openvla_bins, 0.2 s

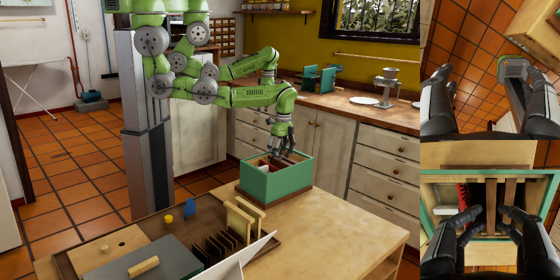R 291 59 1325, 1 93 38, 81 -23 54, 26, tips 19 -21 147, 18 21 146, -18 21 146, -18 -19 146. L 296 -184 1686, 1 93 38, -40 35 -85, 126, tips 18 74 147, 18 -74 147, -18 -74 147, -18 74 147. Base. Camera 725, -1 -93 -38

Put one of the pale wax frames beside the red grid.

124 119 117 128 128 128 51 128 128 128 128 128 128 128 128 128 128 128 128 128 128 128 128 128 128 255 128 128 128 128 128 128 128 128 128 128 128 128 128 128 128
